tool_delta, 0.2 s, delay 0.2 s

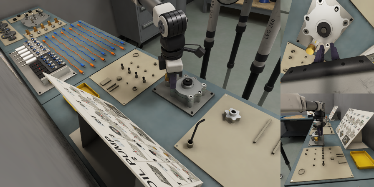R 61 459 494, 0 100 0, 2 0 -100, 21. Base. Camera 527, -9 71 70, 99 13 0

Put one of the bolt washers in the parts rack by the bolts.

R500501502500500500500 B500500500
